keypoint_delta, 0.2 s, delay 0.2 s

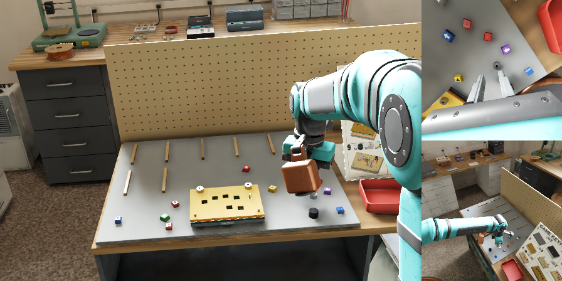R 192 625 870, -1 100 0, 89 1 -46, 30. Base. Camera 1412, -3 49 87, 100 6 0

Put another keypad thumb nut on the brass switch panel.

R518504506506501503501501495 B500500500
